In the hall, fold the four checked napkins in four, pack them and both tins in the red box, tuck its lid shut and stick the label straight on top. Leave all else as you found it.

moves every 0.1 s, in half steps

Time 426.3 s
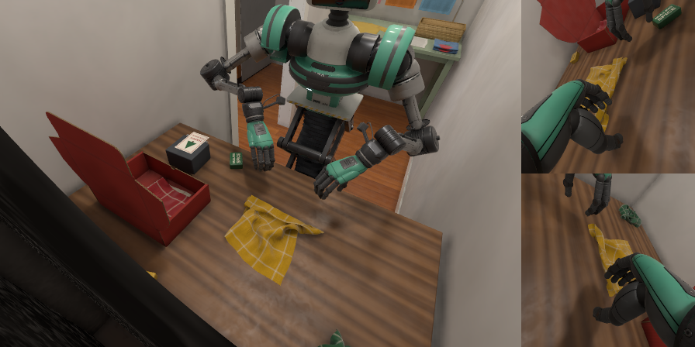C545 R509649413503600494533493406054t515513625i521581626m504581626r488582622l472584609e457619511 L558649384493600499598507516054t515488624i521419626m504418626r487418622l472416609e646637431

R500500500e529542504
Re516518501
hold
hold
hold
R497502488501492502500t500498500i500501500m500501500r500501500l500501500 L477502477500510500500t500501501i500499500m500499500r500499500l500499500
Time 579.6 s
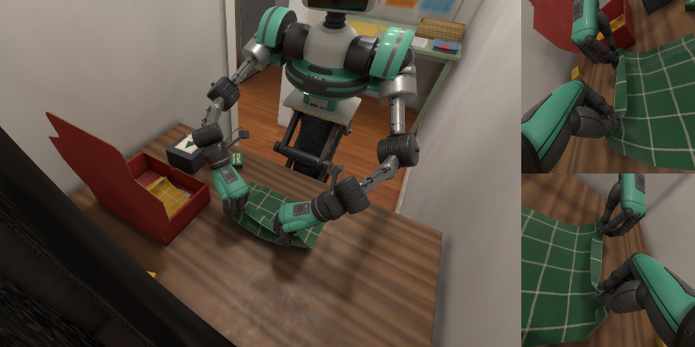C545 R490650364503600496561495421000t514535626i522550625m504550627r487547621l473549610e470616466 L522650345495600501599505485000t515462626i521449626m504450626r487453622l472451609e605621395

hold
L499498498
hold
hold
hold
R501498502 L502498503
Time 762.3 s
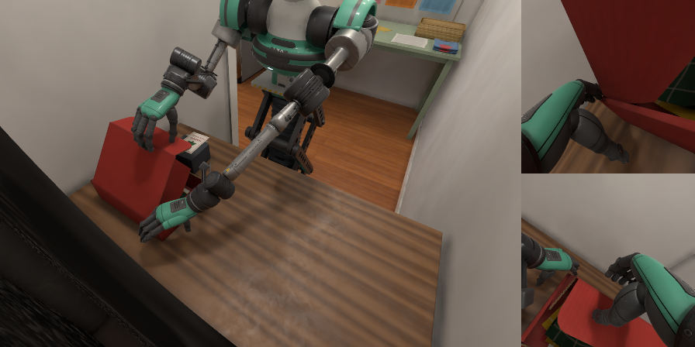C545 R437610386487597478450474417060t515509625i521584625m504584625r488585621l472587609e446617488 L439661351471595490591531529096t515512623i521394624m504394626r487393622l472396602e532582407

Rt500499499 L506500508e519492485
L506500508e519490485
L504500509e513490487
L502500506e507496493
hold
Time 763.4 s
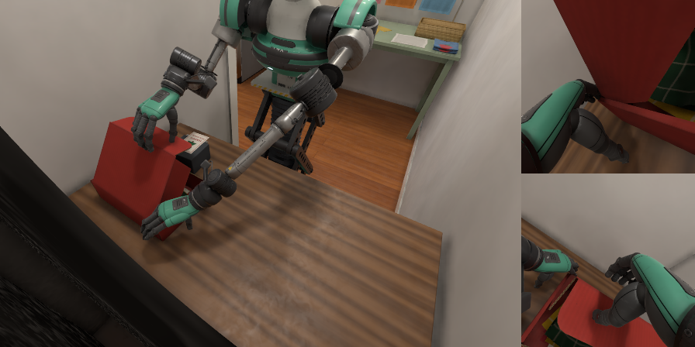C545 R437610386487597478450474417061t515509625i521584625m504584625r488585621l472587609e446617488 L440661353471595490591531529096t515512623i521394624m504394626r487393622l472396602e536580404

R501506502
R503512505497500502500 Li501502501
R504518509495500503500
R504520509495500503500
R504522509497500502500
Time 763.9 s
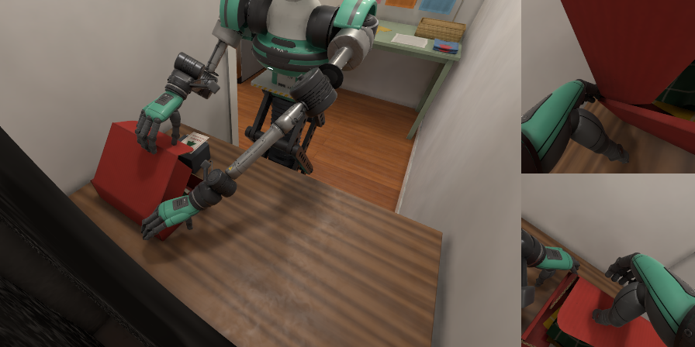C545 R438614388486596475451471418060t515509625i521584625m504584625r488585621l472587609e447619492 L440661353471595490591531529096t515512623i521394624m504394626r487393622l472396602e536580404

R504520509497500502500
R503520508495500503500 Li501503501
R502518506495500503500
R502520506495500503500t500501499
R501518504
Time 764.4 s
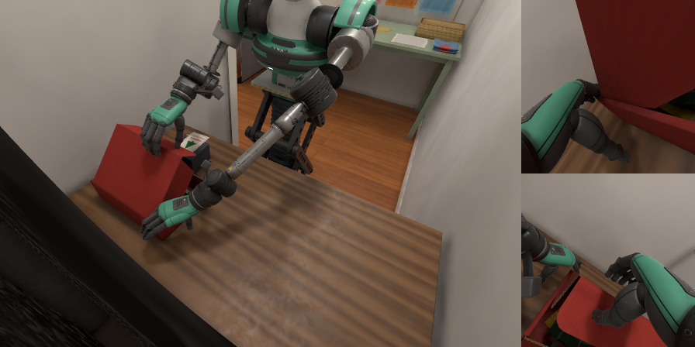C545 R439618389484594471452467419060t515509624i521584625m504584625r488585621l472587609e448622497 L440661353471595490591531529096t515512623i521395624m504394626r487393622l472396602e536580404

R501520504497500502500
R502520503495500503500t499501500
R503520505495500503500 Li500501500
R502518506495500503500
R501520504495500503500
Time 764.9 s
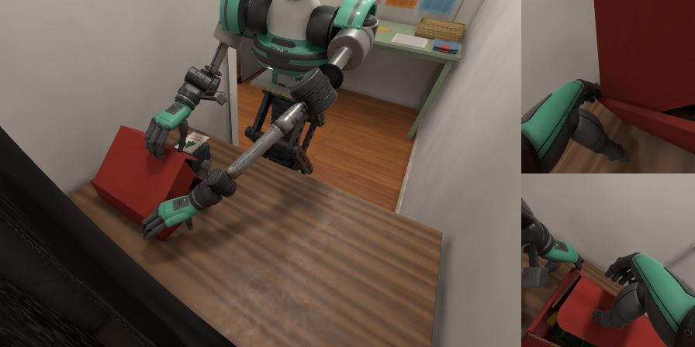C545 R440623391482593468452463420061t515508624i521584625m504584625r488585621l472587609e449624501 L440661353471595490591531529096t515512623i521395624m504394626r487393622l472396602e536580404

R499522503493500505500t500502501
R498522501493500505500
R497522499493500505500 Li500501500
R497522499495500503500t500504500 Li500503501
R497524499495500503500 Li500504501
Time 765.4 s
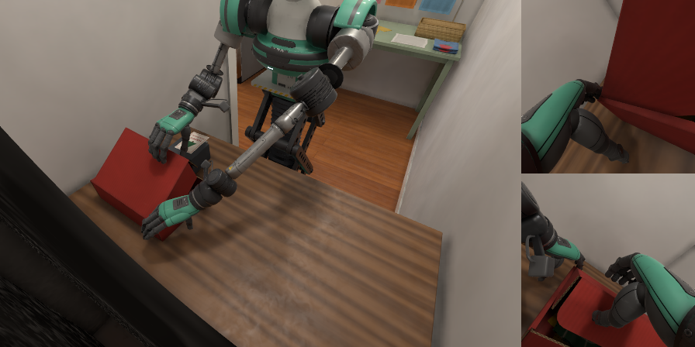C545 R441627391479591464454458422062t515507624i521584625m504584625r488585621l472587609e450626506 L440661353471595490591531529096t515512623i521396624m504394626r487393622l472396602e536580404

R497518499495500503500t500505500 Li501505501
Li501505501
Rt500505500 Li501505502
Li500506502
Rt500506500 Li500508502
Li500509502
Rt500506501 Li500510502
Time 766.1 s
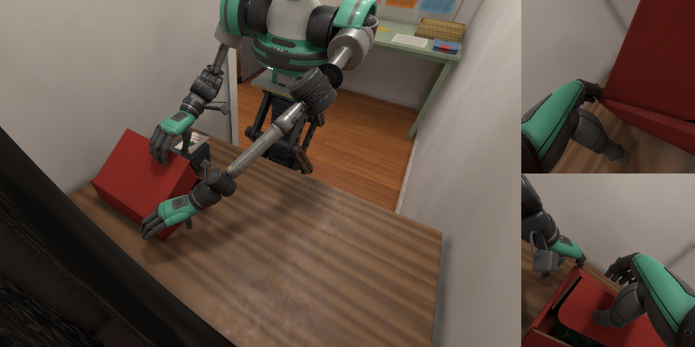C545 R441629391479590462454457422061t515508624i521584625m504584625r488585621l472587609e451627508 L440660353471595490591531529096t515512623i521400625m504394626r487393622l472396602e536580404

Rt500506501 Li500510503
Li500511503
Rt500506500 Li501509502
Li501507501
Rt501506500 Li502505501
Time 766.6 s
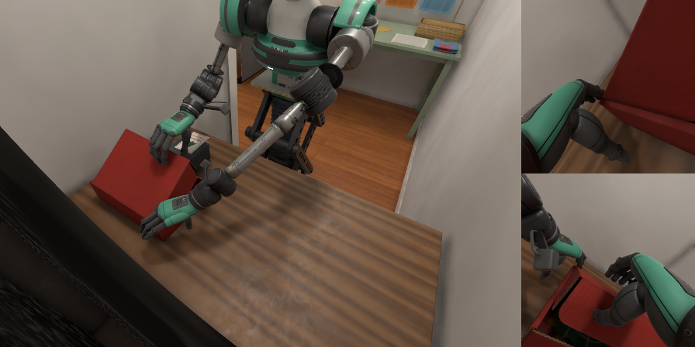C545 R441629391478590462454457422061t514509625i521584625m504584625r488585621l472587609e451627508 L440660352470595490590531529096t515512623i520403626m504394626r487393622l472396602e536580404

Li502504501
Rt501506500
Li501504501
hold
hold
Rt502506499 Li501504501
hold
Li501503501
hold
hold
Li501504501
Rt502505501 Li501503500
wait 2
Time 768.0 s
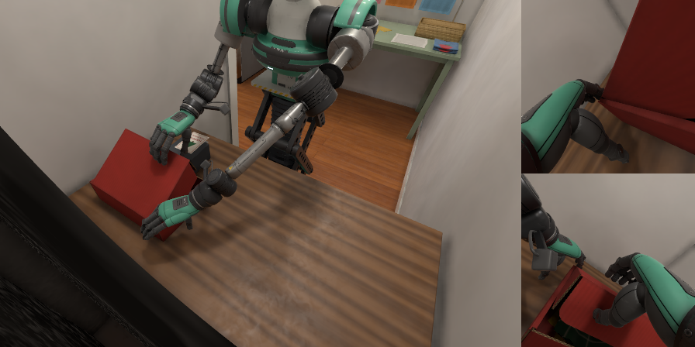C545 R441629391478590462454457422060t515510624i521584625m504584625r488585621l472587609e451627508 L440660353470595490590531529096t515512623i521401626m504394626r487393622l472396602e536580404

Li501504502
Li501505502
Rt502504500 Li501504501
hold
Li502503500
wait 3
Li501503501
Li501504501
Li501505501
Rt502504500
Li500506502
hold
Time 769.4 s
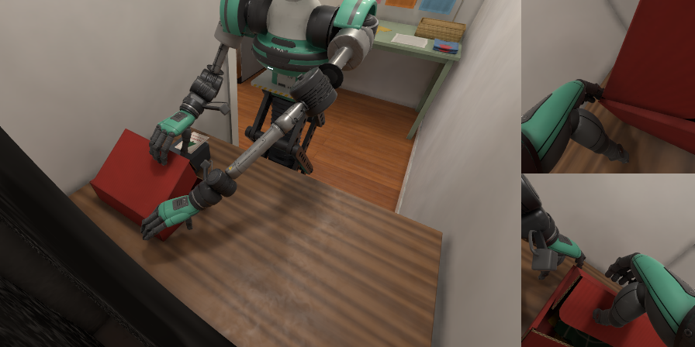C545 R440629391478590462454457422060t515510624i521584625m504584625r488585621l472587609e451627508 L440660352470595490590531529096t515512623i521402626m504394626r487393622l472396602e536580404

Li500507502
Li501507501
Rt502503500
Rt502503501 Li501505501
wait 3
Rt502504500 Li501507502
hold
Li502506501
Li502506501
Li502504501
Rt502505499 Li501504501
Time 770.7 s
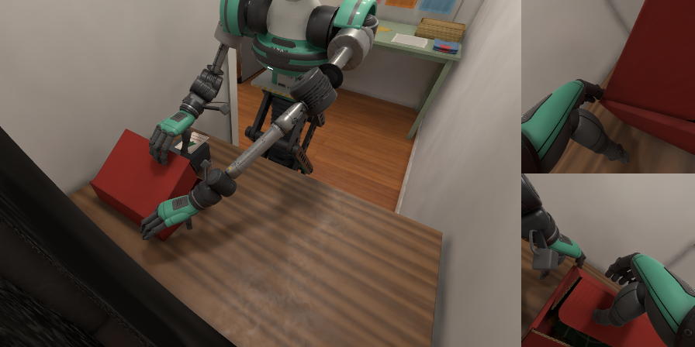C545 R440629391478590463454457422061t515509625i521584625m504584625r488585621l472587609e451627508 L440660352470595490590531529096t515512623i521401626m504394626r487393622l472396602e536580404

R498508497 Li501504501
R498514497498500501500
R498518497497500502500
R498520497 Li501504501
R499520498497502502500t501505501
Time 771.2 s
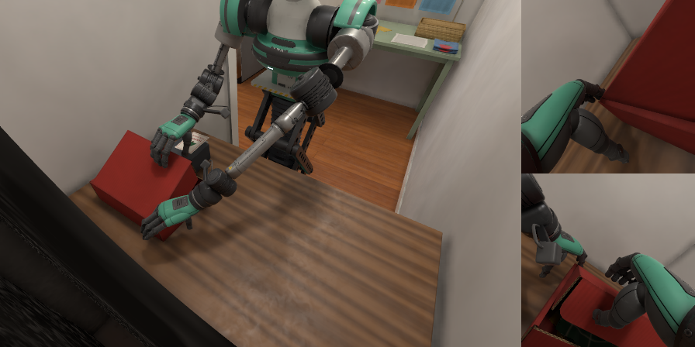C545 R440632391478590462455456423061t515509624i521584625m504584625r488585621l472587609e451627509 L440660352470595490590531529096t515512623i521401626m504394626r487393622l472396602e536580404

R499518498 Li501504501
R499516498
R499516498497500502500 Li501504501
R500518500
R500518500t502507500 Li501503501
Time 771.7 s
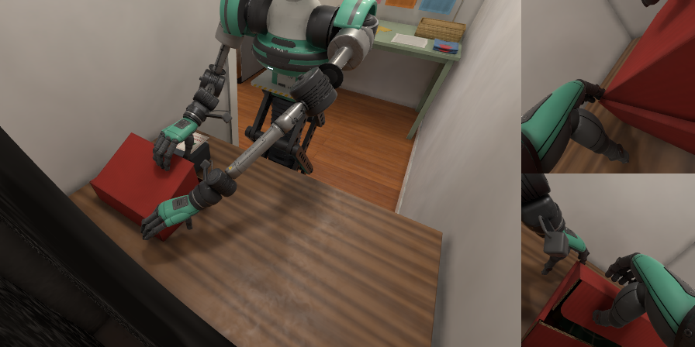C545 R441636392477589460455454424061t515508624i521584625m504584625r488585621l472587609e453628511 L440660352471595490590531529096t515512623i521401626m504394626r487393622l472396602e536580404

R499518498
R499518498t502507500
R499518498 Li501504501
R498518501t502507500
R498518501
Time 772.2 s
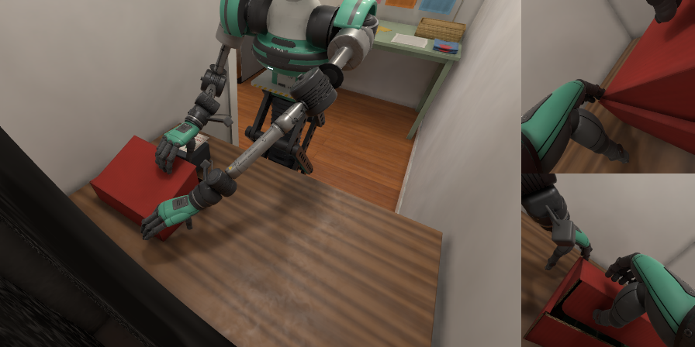C545 R442640393477589460455454424060t515509624i521584625m504584625r488585621l472587609e454629513 L440660352470595490590531529096t515512623i521400626m504394626r487393622l472396602e536580404

R499518498 Li501503500
R499512498t502506501e496500505
hold
R496502498 Li501502501
Li501503501
Rt501505500 Li501504501
Li501505501
hold
Rt500505499 Li501505501
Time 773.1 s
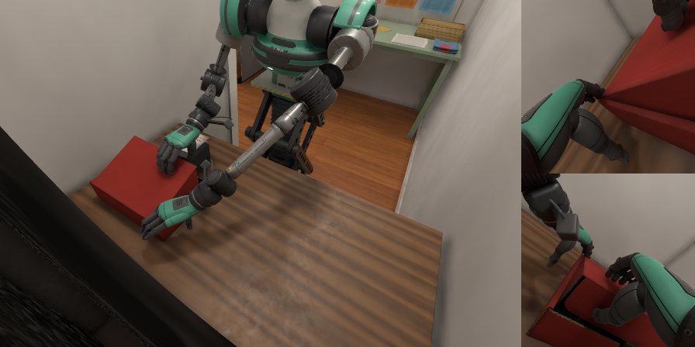C545 R442642393477589460455454424059t516510624i521584625m504584625r488585621l472587609e453629514 L440660352471595490590531529096t515512623i521402626m504394626r487393622l472396602e536580404

hold
Rt500504499
Rt500504500 Li501505501
Li501506502
Rt499504500
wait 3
R497506499500500500500 Li501506501
R497510499502500499500 Li501505501
R497514499504500499500
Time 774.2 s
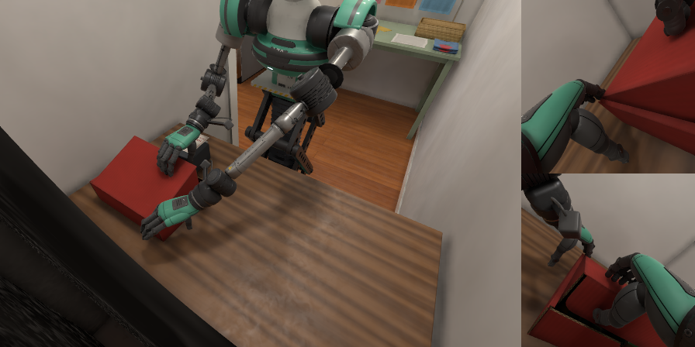C545 R442643393477589461454455423059t515510624i521584625m504584625r488585621l472587609e453629514 L440660352470595490590531529096t515512623i521402626m504394626r487393622l472396602e536580404

R499514498504500499500t499503501
R498510501508500494500 Li501504501
R499506503512500492500
R499504503514500493500t500503500r500498500l500498500
R499506503516500491500t501509499i500495500m500497500r500495500l500494500 Li501504501
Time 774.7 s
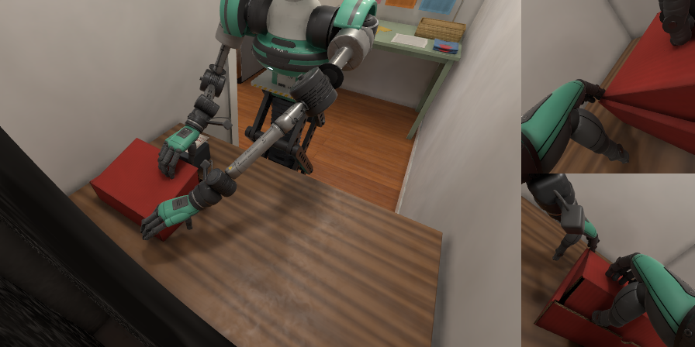C545 R442645394481593468453463420065t515507625i521585625m504587625r488585621l473586609e453628512 L440660352470595490590531529096t515512623i521402626m504394626r487393622l472396602e536580404

R499506503518500490500r500495500
R499504503518502490500t501508500
R499508503518502490500t500505500m500496500
R500508500515500490500t500506500i500495500m500495500r500498500l500499500 Li501503500
R501508502515500490500t500506500i500495500
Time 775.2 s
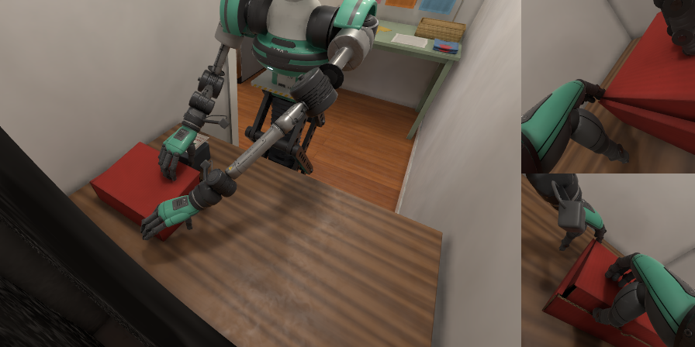C545 R443646395489598482450479416058t515511624i521583625m504586625r488579621l472581609e452627507 L440660352470595490590531529096t515512623i521402626m504394626r487393622l472396602e536580404

R501506502515500490500t500508500i500494500m500495500r500498500l500498500 Li500503501
R501508502518500490500t500506500i500496500r500498500 Li500502501
R500506500518500490500t500503500r500498500l500498500
R500508500518500490500t500501500
R500510500518500488500m500496500r500498500l500498500
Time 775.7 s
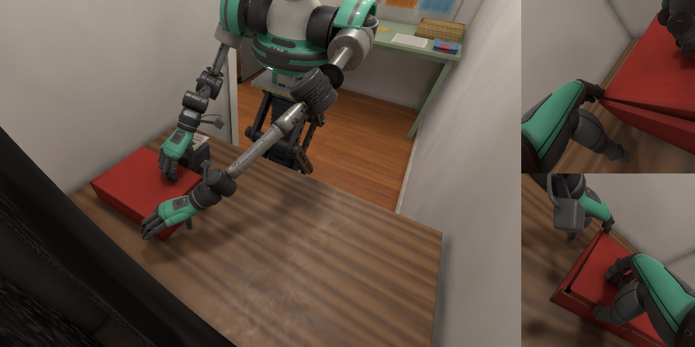C545 R443648396497600496449495414052t515514625i521580625m504583625r488576622l472578609e451625501 L440660353470595490590531529096t515512623i521402626m504394626r487393622l472396602e536580404

R500512500518500488500r500498500
R499510498518500490500t500497499i500503500m499500500r500507500l500507500
R500506500513500494500t500495499i500506500m500503500r500510500l500510500
Rt500495500m500504500
Ri500505500m500504500
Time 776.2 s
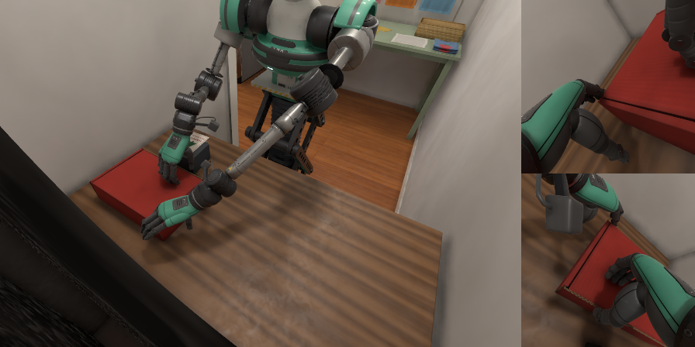C545 R444650396505600508449509414057t515510624i521582625m504583625r488584622l472587609e451623495 L440660353470595490591531529096t515512623i521402626m504394626r487393622l472396602e536580404

Ri500505500 Li501503500
hold
Li501503501
Li501504502
Rm500501501 Li501505502
Ri501503501 Li501504501
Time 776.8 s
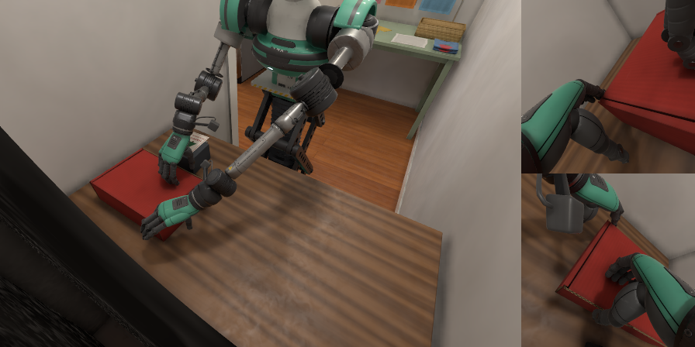C545 R444650396505600508449509414061t515509625i521586625m504585625r488585622l472587609e451623495 L440660353470595490590531529096t515512623i521401626m504394626r487393622l472396602e536580404

hold
Ri500500501 Li501501500
Li501498499
Ri500500499 Li501496498
Ri500500499m500499500 Li501494498
Li501493498
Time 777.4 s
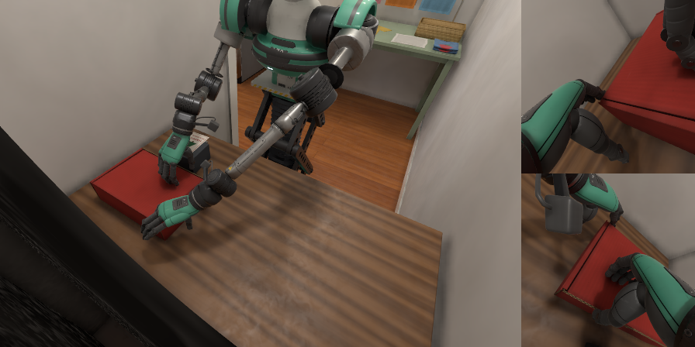C545 R444650396505600508449509414062t515509625i521585625m504585626r488585622l472587609e451623495 L440660353471595490591531529096t515512623i521401626m504394626r487393622l472396602e536580404

Ri500499500 Li501493497
Rm500499499 Li501493497
hold
Li500494498
hold
Ri500499500m500500501 Li500497499
Li500501500
R500502500
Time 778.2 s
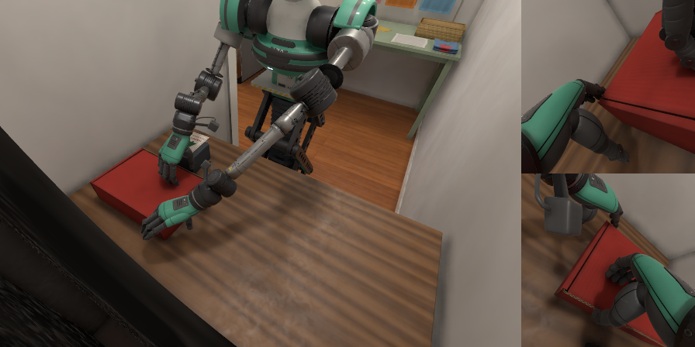C545 R444650396505600508449509414061t515509625i521585625m504584625r488585622l472587609e451623495 L440661353471595490591531529096t515512623i521393624m504394626r487393622l472396602e536580404

R500504500
R500506500
Rm500501500
hold
Ri500501500
hold
hold
Rm500502500
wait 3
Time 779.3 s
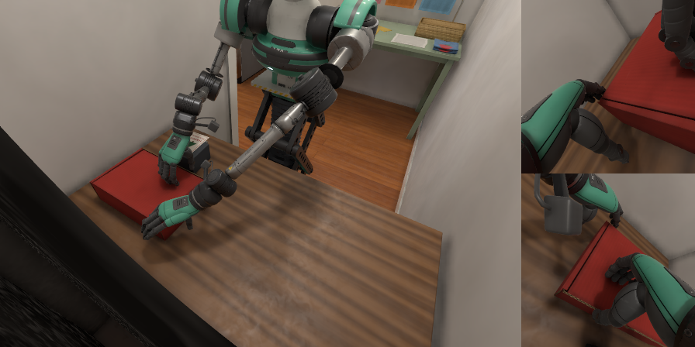C545 R444650396505600507449508414060t515509625i521584625m504584625r488585622l472587609e452623495 L440661353471595490591531529096t515512623i521394624m504394626r487393622l472396602e536580404

R500498500i500502500 L498500494
R500494500 L498498487
R500490500 L497498485
R500486500498500501500i500499500m500499500 L500496486
R499480503495500503500 L511490488
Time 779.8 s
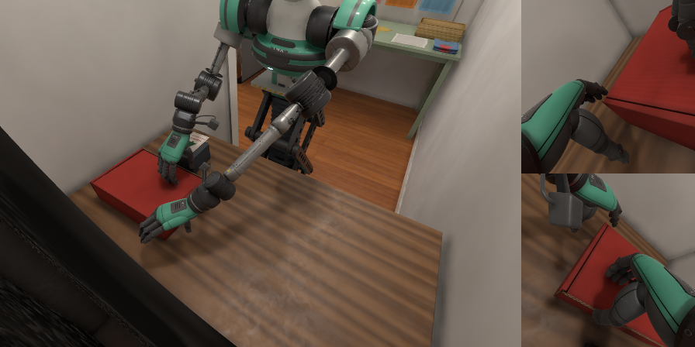C545 R444648396504600507449508414061t515509625i521585625m504585625r488585622l472587609e451623495 L440660350471595490591531528096t515512623i521394624m504394626r487393622l472396602e533583407

R496476505492500506500 L524480486e533474467
R495474506490500507500 L530474487e546468461
R495474506489500505500 L531474488e544470465
R495474506489500505500 L531476488
R494474509488500508500 L530476491
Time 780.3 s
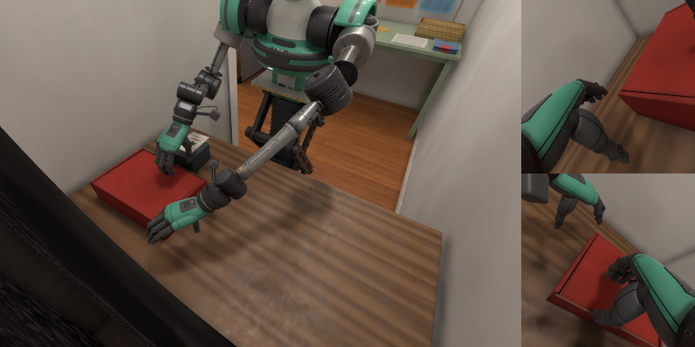C545 R442641397499600497449497414061t515509625i521584625m504584625r488585622l472587609e450624499 L448654346471595490591531529096t515512623i521394624m504394626r487393622l472396602e543576398

R491468516485500510500 L538466498502498499500
R490464524479500512500 L546456507501494497500
R490460528477500513500e486506553 L552452513501494497500
R493462532477500513500e486504553 L553452514502494496500
R490462531477500513500 L552452513502494496500
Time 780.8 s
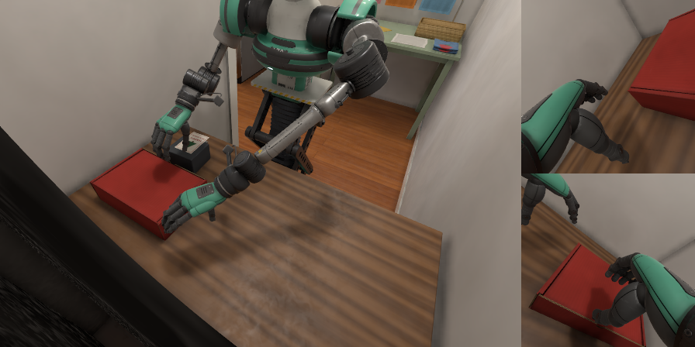C545 R439631403488597478450475417061t515509625i521584625m504584625r488585622l472587609e447625510 L460643348473596489590529534096t515512623i521394624m504394626r487393622l472396602e557560392

R490466528479500512500 L548456510502494496500
R492478517487500509500 L531472506
R499492506
hold
L499502498
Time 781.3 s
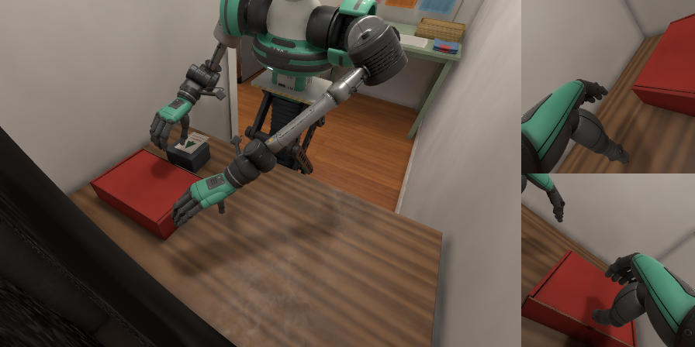C545 R438627406483594470452466419061t515509625i521584625m504584625r488585622l472587609e446626517 L465638349474596489589528536096t515512623i521394624m504394626r487393622l472396602e563552391

L500500500
hold
L501498502
R501500502 L501498502
hold
hold
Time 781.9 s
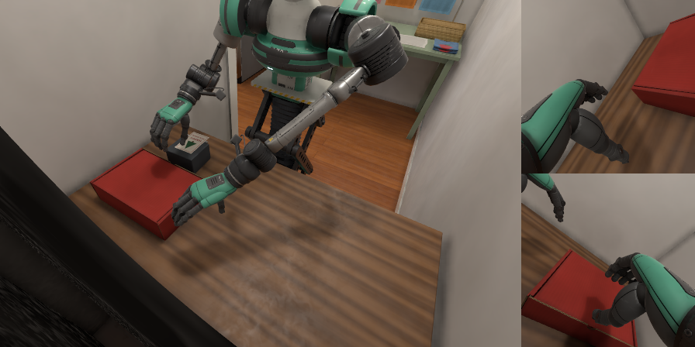C545 R438627406483594471452466419061t515509625i521584625m504584625r488585622l472587609e446626517 L466638350475596489589528535096t515512623i521394624m504394626r487393622l472396602e563551391

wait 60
Le500500500
L500498500e501500502
Le512514497
Le501502502
Le504504499
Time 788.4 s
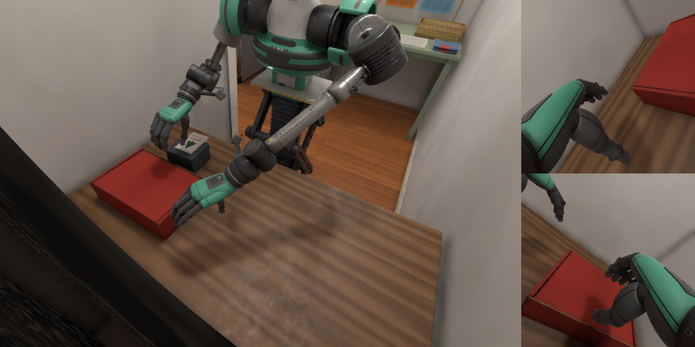C545 R438627406483594471452466419061t515509625i521584625m504584625r488585622l472587609e447625517 L466638350475596489589528535096t515512623i521394624m504394626r487393622l472396602e563551391

Le504504499
Re500502500 L499498498e559584486
Le571610487
Le578624493
L515502504e568620500
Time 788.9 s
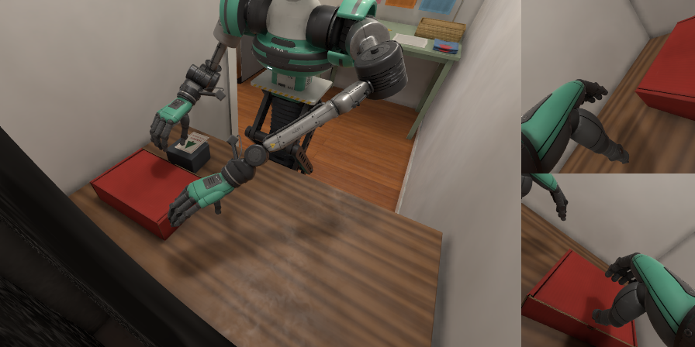C545 R438627406483594471452466419061t515509625i521584625m504584625r488585622l472587609e447626517 L463638349473595487588530538096t515512623i521394624m504394626r487393622l472396602e569562389

Le552606508
Le528576512
L497496499e513562515
Le507562517
L499498498498498501500e503546515
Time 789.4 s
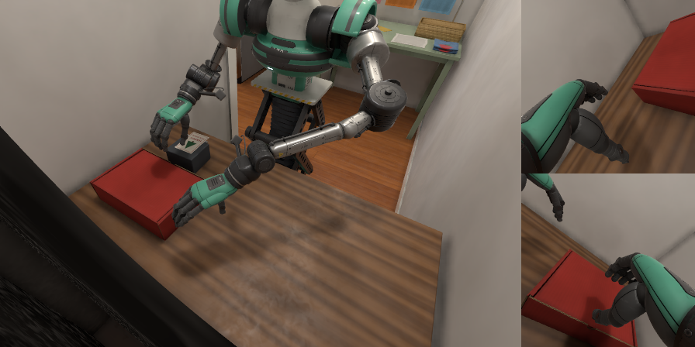C545 R438627406483594471452466419061t515509625i521584625m504584625r488585622l472587609e447626517 L466638350475596490590527535096t515512623i521394624m504394626r487393622l472396602e577584393

Le503522508
hold
L500498500
hold
hold
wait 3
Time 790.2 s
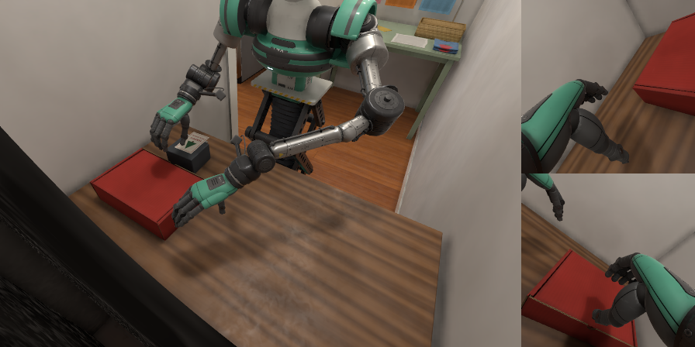C545 R438627406483594471452466419061t515509625i521584625m504584625r488585622l472587609e447626517 L466638350475596489589528536096t515512623i521394624m504394626r487393622l472396602e577587393

L532496512499492503500
L565492524496484505500
L582490528496478505500
L581490529497478507500
L578490529497478507500
